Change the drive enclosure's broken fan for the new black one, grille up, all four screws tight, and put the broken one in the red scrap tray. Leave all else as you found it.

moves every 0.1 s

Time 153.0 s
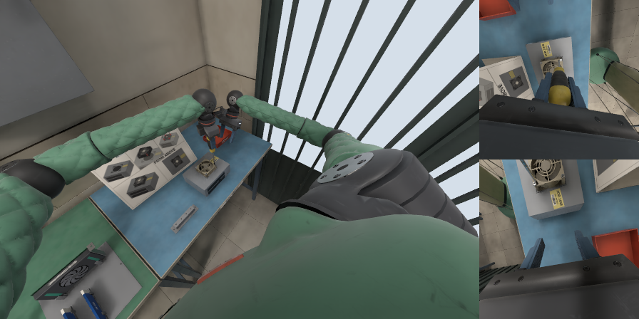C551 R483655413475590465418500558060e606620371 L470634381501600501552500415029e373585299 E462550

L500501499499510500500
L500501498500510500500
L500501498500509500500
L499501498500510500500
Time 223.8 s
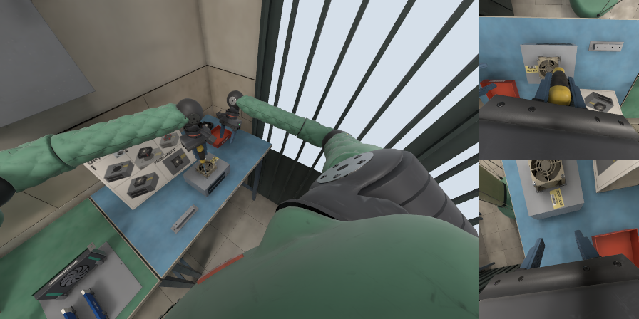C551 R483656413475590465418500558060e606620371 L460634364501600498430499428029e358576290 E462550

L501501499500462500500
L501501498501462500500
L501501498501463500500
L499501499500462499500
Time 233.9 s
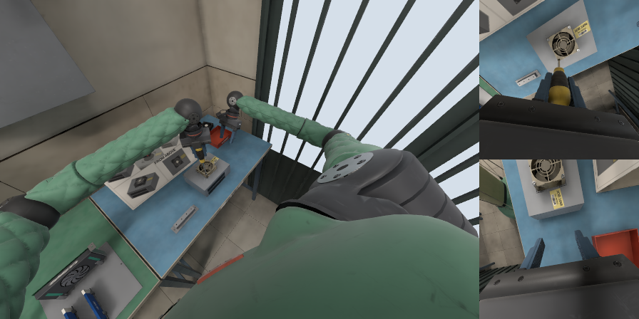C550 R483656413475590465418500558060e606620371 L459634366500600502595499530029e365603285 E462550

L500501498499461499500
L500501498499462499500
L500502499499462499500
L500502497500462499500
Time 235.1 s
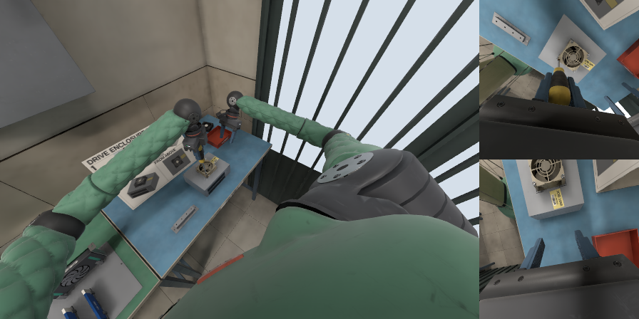C550 R483656413475590465418500558060e606620371 L458634366499600501522499597029e373619282 E462550

L501495498e497488506
L501494498e496485507
L501494498500502500500e494482507
L501495499500511500500e488469509
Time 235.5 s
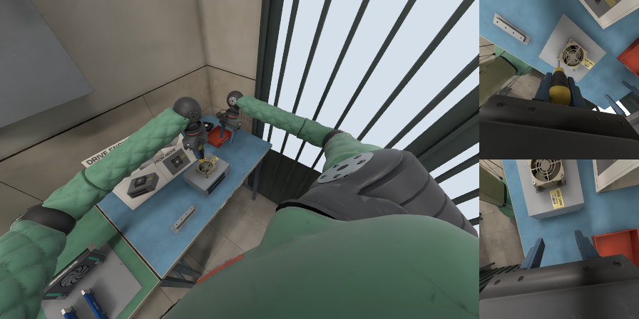C551 R483656413475590465418500558060e606620371 L459632365499600501525500597029e370613283 E462550

L501496499500521500500e482454510
L499497500500532499500e482452510
L499498499500539499500
L500499499500544499500
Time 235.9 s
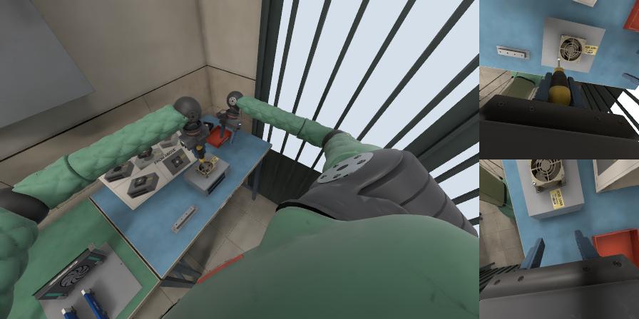C551 R483656413475590465418500558060e606620371 L459632366500600501568499573029e363597286 E462550

L502497499500548500500e498482506
L501498499500552500500
L501498498501553500500
L501499498500552500500
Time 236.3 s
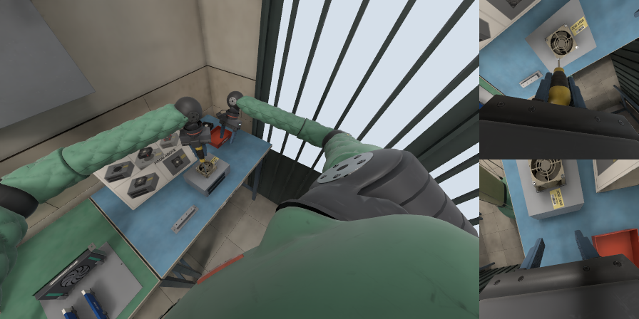C551 R483657413475590465419500558060e606620370 L460633366501600501600499505029e361589287 E462550

L501497499500552500500
L501498498500552500500e500484506
L501498496501554500500
L501498496501553500500
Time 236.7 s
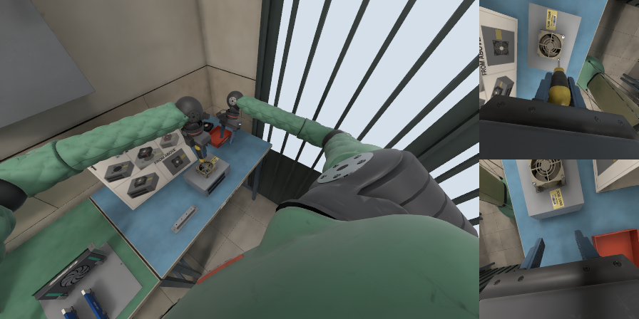C551 R483656413475590465418500558060e606620370 L461632365501600501574500433029e360582289 E462550

L501498497500552500500
L500498498500553500500
L500498497500553500500e501487504
L500498497500552500500
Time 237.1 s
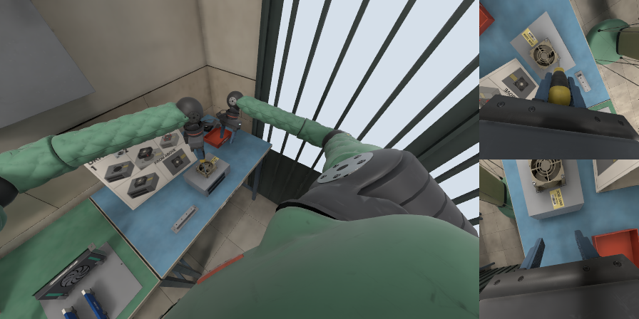C551 R483657413475590465419500558060e606621370 L461633364502600499505499400029e359577289 E462550

L500498498500553500500
L499499497500553500500
L497498497501552499500
L497498497501553499500e500500501
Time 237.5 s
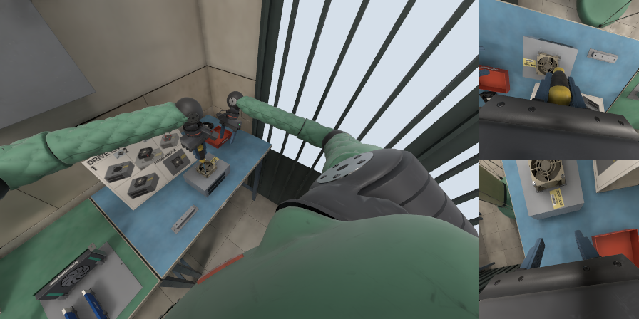C551 R483657413475590465418500558060e606620370 L460633364501600499433500425029e358573289 E462550

L499498498500553500500
L499498498500553500500
L499497498501553500500
L499499497501546500500
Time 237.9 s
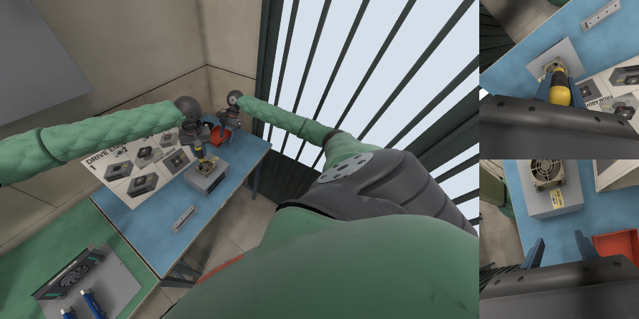C551 R484655413475590465418500558060e606620371 L459631363500600499400500494029e357569289 E462550

L500498499500537500500
L500498499500523500500
L500498499500510500500
hold
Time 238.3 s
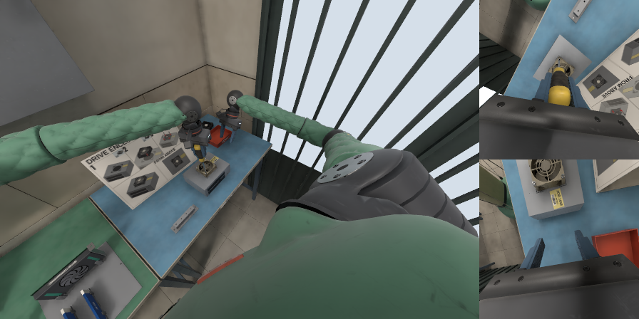C551 R483655413475590465418500558060e606620371 L459631364500600498402500522029e357568290 E462550

hold
hold
L500500499
L500502499
L500504499
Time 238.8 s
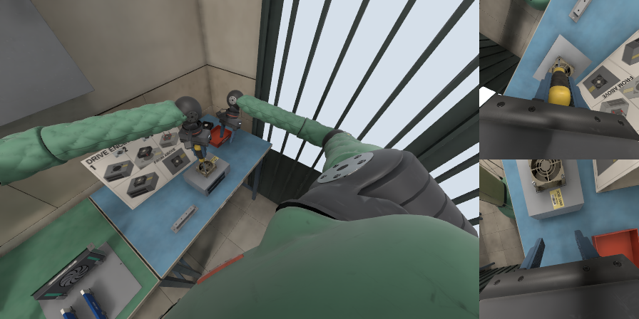C551 R483655413475590465418500558060e606620371 L459632364500600498402500522029e357568290 E462550

L500505498
L500504498
hold
hold
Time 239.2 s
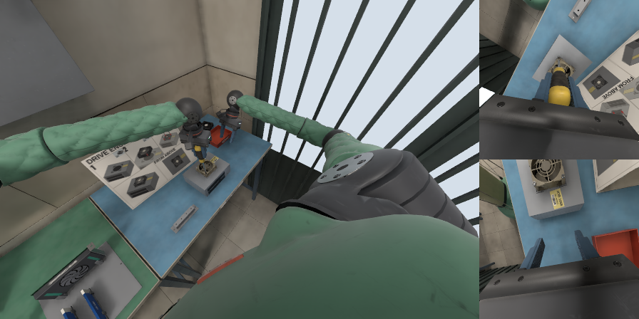C550 R483655413475590465418500558060e606620371 L459633364499600498402499522029e358569290 E462550

L499502498501499499500
L499502499500490499500
L501502499500480500500
L501502497501471500500
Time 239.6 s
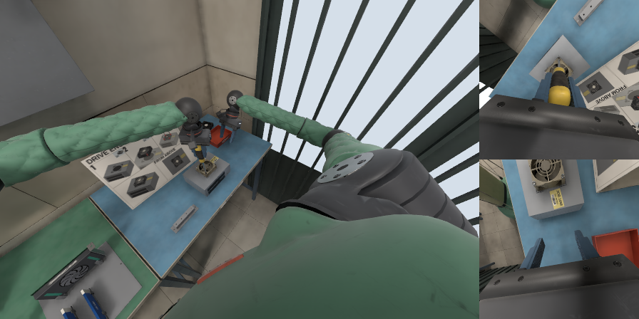C550 R483655413475590465418500558060e606620371 L459633364499600498400499503029e358570290 E462550

L501502497501465500500
L500501499500462499500
L501501499500462500500
L501501499500462500500
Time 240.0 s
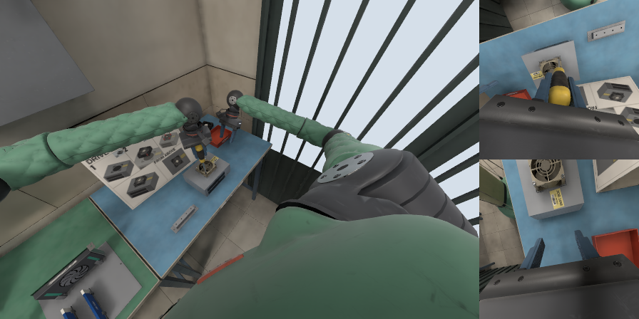C550 R483655413475590465418500558060e606620371 L460633364500600498413500450029e358574290 E462550

L501502499500462500500
L501501499500462500500
L501501499500462500500
L501502499500462500500
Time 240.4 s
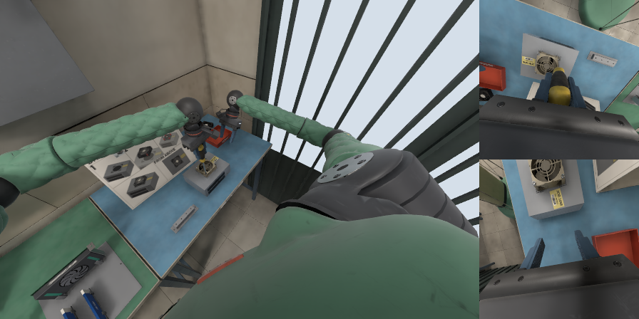C550 R483655413475590465418500558060e606620371 L460633364501600498453499412029e359578290 E462550

L501502499500462500500
L499501499500462499500
L499501499500462499500
L500502498500461500500
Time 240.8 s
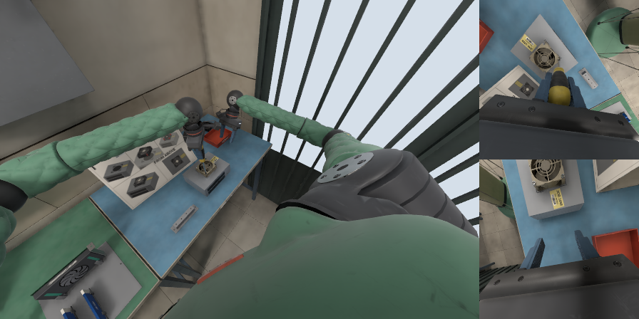C550 R483655413475590465418500558060e606620371 L461633365502600499507499400029e360583289 E462550

L500502498500462500500
L500501498500462500500
L501501498500462500500
L500502499499462500500
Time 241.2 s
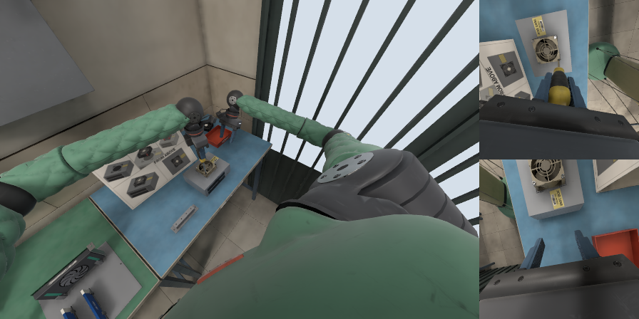C551 R483655413475590465418500558060e606620371 L461633365501600501559500419029e361588288 E462550

L499502499499462499500
L499501498500462499500
L499501498500462499500
L499501498500463499500
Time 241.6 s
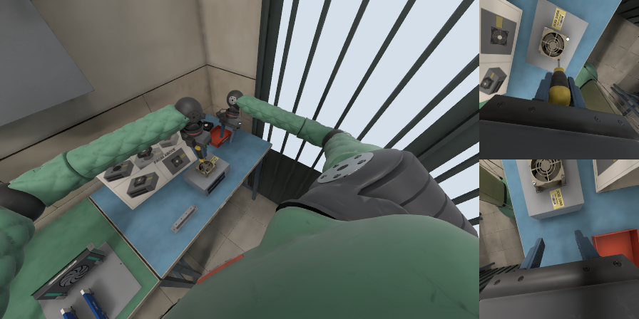C551 R483655413475590465418500558060e606620371 L460633366501600502593500462029e362594287 E462550

L501502499499462500500
L501502499499462500500
L500501498500462499500
L500501498500462499500
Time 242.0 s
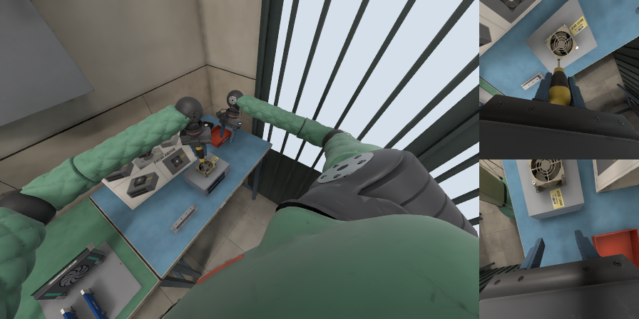C551 R483655413475590465418500558060e606620371 L460633366500600501599500517029e364600286 E462550

L500502498500462499500
L500502498500462499500
L498501498500462498500
L500501496501462499500
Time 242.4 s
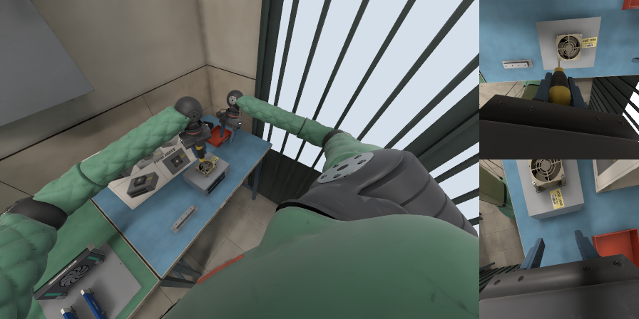C550 R483655413475590465418500558060e606620371 L459633366499600501575500566029e367607285 E462550

L500501496501461499500
L500501498500462499500
L499502498500466498500
L500501498500473499500
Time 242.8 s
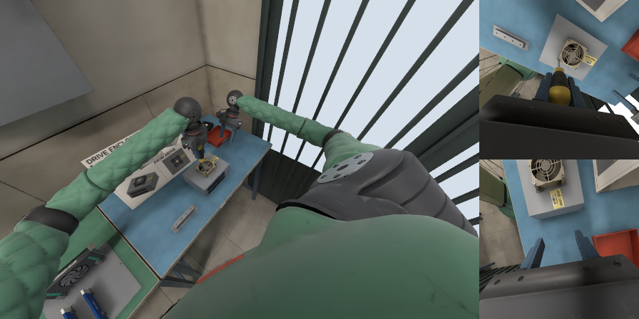C550 R483655413475590465418500558060e606620371 L458633366499600501533500594029e371614284 E462550

L500501498500482499500
hold
hold
hold
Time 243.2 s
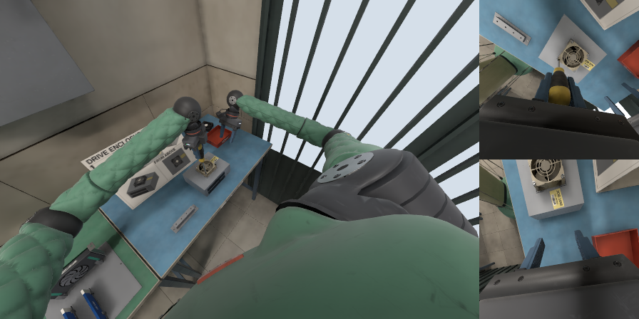C550 R483655413475590465418500558060e606620371 L458633366499600500522500597029e372617283 E462550

L500497498e499494503
L501496498e496489504
L501494499e495486505
L502493497501502500500e493482506
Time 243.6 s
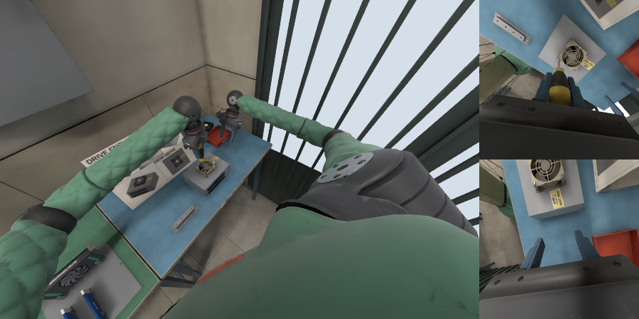C551 R483655413475590465418500558060e606620371 L459632366499600500523500597029e370613284 E462550

L502495497501511500500e487470507
L501496499500522500500e482454510
L498497500500532499500e483452510
L498498500500539499500
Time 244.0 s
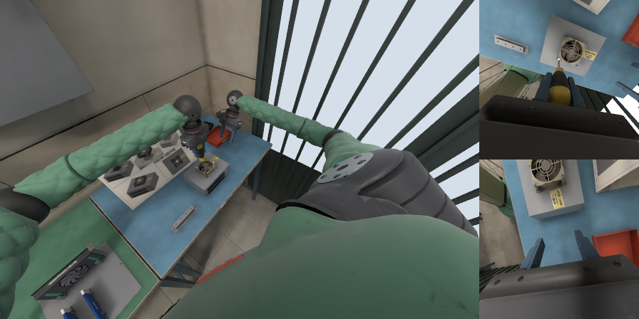C551 R483655413475590465418500558060e606620371 L459631366499600501556499583029e363597286 E462550

L501499499500544500500
L502498499500549500500e500483506
L502498499500551500500
L501498499500552500500
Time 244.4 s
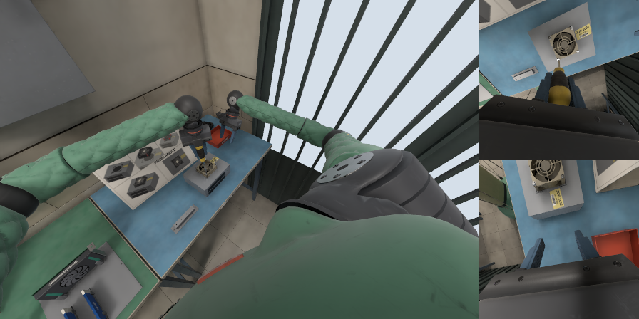C551 R483656413475590465419500558060e606620371 L460632366500600501597499525029e361589288 E462550

L501499498500552500500
L501498498500553500500
L501498497500553500500e499485505
L499497497501552499500
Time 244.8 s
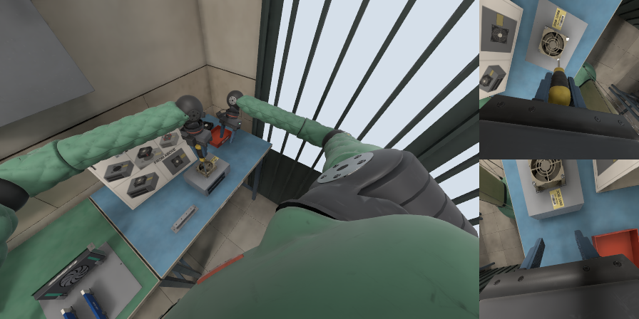C551 R483655413475590465418500558060e606620371 L461631366501600501586499449029e360583289 E462550

L499498498500553499500
L501498497500553500500
L501499496501553500500e502488505
L500498496501553500500
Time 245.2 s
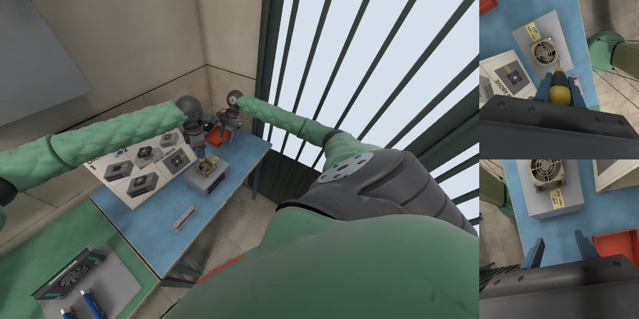C551 R483655413475590465418500558060e606620371 L461631365502600500524499403029e359577290 E462550

L499497498500547500500
L499498498500536500500
L500499499500523500500
L500499497501510500500
